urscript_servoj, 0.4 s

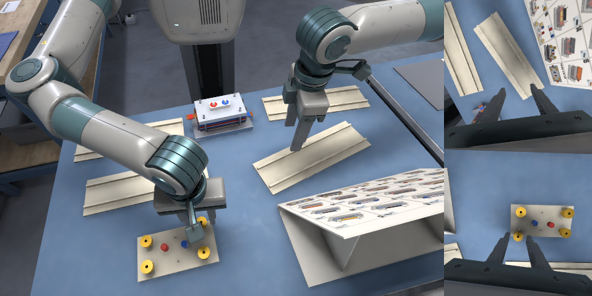R joints 83 8 -85 71 -98 91 -123, 685 17 51, 0 0 -100, 10 -99 0, 46. L joints 92 52 -86 124 -86 94 -17, 497 251 129, 0 0 -100, 100 2 0, 68. Torso joints 660. Base. Camera 861 98 603, -57 -4 -82, 0 100 -5
servoj([1.4543, 0.1401, -1.4869, 1.2348, -1.7046, 1.5967, -2.1554]) # right
rq_move(164) # right
servoj([1.5990, 0.9136, -1.5018, 2.1680, -1.5092, 1.6373, -0.2969]) # left
rq_move(120) # left
set_torso([0.660])
set_base([0.000, 0.000, 0.0000])

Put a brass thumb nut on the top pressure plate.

servoj([1.4347, 0.1425, -1.4961, 1.2357, -1.7211, 1.5723, -2.1557]) # right
set_base([0.000, 0.000, -0.0006])
